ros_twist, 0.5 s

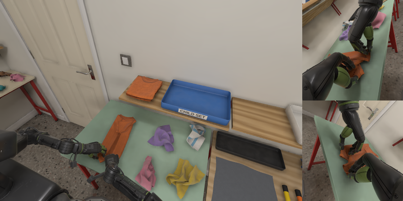R 334 -98 28, 12 11 -99, 73 66 16, 0, tips 15 39 126, 20 54 126, 4 53 127, -13 47 121, -27 49 110. L 354 -3 35, 10 -9 -99, -70 70 -14, 25, tips 15 -29 123, 21 -68 125, 4 -70 125, -13 -66 121, -28 -68 109. Base. Camera 54 -475 923, 69 28 -67, 38 -93 0

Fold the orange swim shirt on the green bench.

right_twist: {linear: {x: 0.000, y: 0.000, z: 0.000}, angular: {x: 0.00, y: 0.00, z: 0.00}}
right_gripper: {position: 0.000}
right_thumb: {thumb_x: 0.000, thumb_y: 0.000, thumb_z: 0.000}
right_index: {index_x: 0.000, index_y: 0.000, index_z: 0.000}
right_middle: {middle_x: 0.000, middle_y: 0.000, middle_z: 0.000}
right_ring: {ring_x: 0.000, ring_y: 0.000, ring_z: 0.000}
right_little: {little_x: 0.000, little_y: 0.000, little_z: 0.000}
left_twist: {linear: {x: -0.011, y: -0.011, z: -0.023}, angular: {x: 0.00, y: 0.00, z: 0.02}}
left_gripper: {position: 0.027}
left_thumb: {thumb_x: 0.000, thumb_y: 0.009, thumb_z: 0.002}
left_index: {index_x: 0.000, index_y: 0.001, index_z: 0.000}
left_middle: {middle_x: 0.000, middle_y: 0.003, middle_z: -0.001}
left_ring: {ring_x: 0.000, ring_y: -0.005, ring_z: 0.000}
left_little: {little_x: 0.000, little_y: -0.004, little_z: 0.000}
cmd_vel: {linear: {x: 0.000, y: 0.000}, angular: {z: 0.000}}
